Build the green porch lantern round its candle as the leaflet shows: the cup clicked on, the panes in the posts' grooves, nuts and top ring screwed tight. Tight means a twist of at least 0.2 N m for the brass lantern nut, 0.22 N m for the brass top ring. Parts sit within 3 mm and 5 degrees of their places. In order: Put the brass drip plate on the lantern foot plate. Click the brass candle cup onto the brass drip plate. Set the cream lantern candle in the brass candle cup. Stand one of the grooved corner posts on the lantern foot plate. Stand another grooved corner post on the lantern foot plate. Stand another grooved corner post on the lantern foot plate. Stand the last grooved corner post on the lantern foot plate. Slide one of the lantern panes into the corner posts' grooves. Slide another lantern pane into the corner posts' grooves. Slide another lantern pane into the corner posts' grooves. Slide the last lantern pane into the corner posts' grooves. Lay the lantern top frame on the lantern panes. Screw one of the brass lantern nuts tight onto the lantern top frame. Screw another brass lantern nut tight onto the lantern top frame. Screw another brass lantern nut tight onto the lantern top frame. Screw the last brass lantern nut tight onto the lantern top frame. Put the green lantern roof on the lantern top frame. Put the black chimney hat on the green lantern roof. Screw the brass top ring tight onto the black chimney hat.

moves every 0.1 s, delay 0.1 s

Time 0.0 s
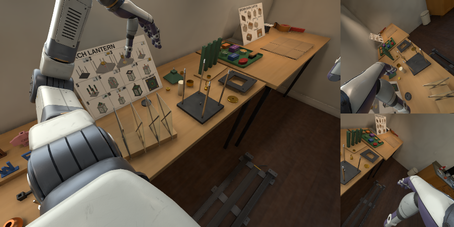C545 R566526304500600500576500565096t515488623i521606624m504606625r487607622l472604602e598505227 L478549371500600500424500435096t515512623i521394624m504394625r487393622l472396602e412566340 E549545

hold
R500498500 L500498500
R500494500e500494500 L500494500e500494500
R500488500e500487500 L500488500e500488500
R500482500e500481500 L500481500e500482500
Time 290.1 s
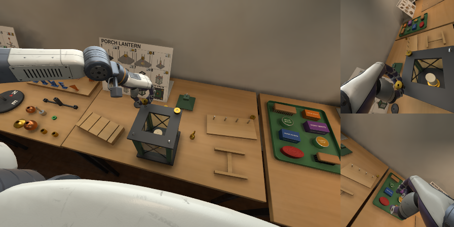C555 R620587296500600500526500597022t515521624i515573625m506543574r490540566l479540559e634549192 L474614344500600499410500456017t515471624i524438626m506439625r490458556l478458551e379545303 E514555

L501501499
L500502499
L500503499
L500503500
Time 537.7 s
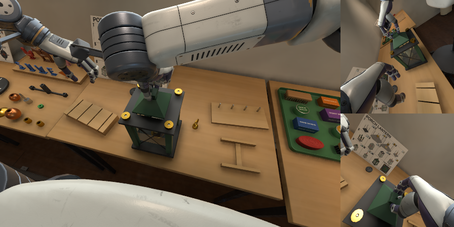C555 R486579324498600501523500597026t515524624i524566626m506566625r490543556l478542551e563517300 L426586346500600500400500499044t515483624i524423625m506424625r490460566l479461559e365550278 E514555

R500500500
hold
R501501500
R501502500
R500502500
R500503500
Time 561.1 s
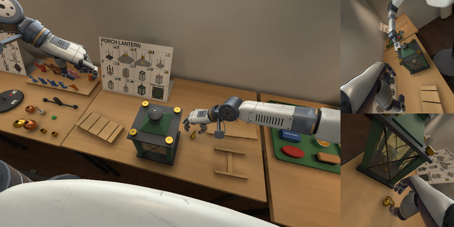C555 R527656333500600500406500535041t515518624i523575626m506575625r490540566l479539560e610574283 L426587346500600500400500499037t515489613i515418613m506457574r490460566l478461560e365550279 E514555

R500534500e490518501
R500525500
R500515500
R499508500
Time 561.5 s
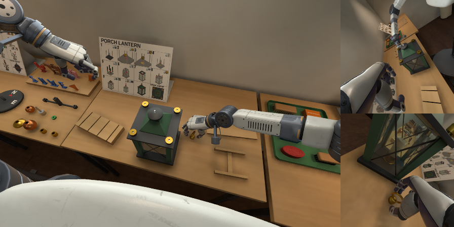C555 R527667333500600500406500535041t515518624i523575626m506575625r490540566l479539560e607579283 L426587346500600500400500499037t515489613i515418613m506457574r490460566l478461560e365550278 E514555

R500503500
hold
hold
R500500500t500506500i500493499m500495500
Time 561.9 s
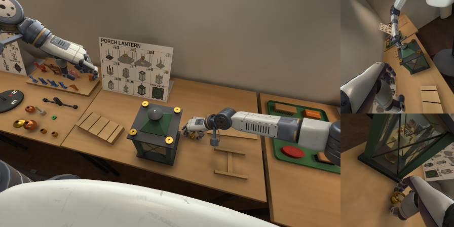C555 R527669333500600500406500535041t515518624i523575626m506575625r490540566l479539560e606581283 L426587346500600500400500499037t515489613i515418613m506457574r490460566l478461560e365550278 E514555

Rt500512500i500487499m500489500
Rm500489500
Rt500507498i500497499m500497499r500500499l500500499
Rt501517495i499494498m500494497r500500497l500500497
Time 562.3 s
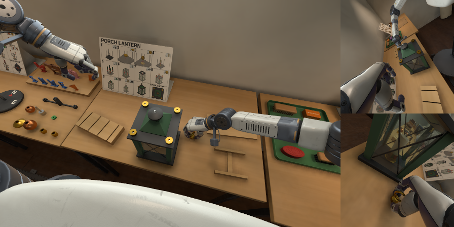C555 R527669333500600500406500535021t515528624i524564625m506565625r490540566l479539560e606581283 L426587346500600500400500499037t515489613i515418613m506457574r490460566l478461560e365550278 E514555

Rt502524491i498489496m500491495
Rt502523492i498487496m499489496r500500497
Rt502522492i498485496m499487496r500500497l501500498
Rt502522492r500500497l501501498
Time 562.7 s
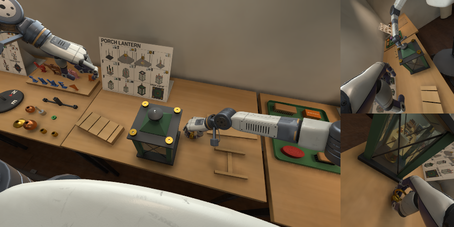C555 R527670333500600500406500535017t515533623i523564624m506565624r490540563l479539557e606581283 L426587346500600500400500499037t515489613i515418613m506457574r490460566l478461560e365550278 E514555

Rr500500497l501501498
R500499500t502519493i499489496m500491496r500500497l500500498
R500495500t501513496i499492498m501494498l500500498
R500490500t501511497i499493498m501495498r500501497l500500498
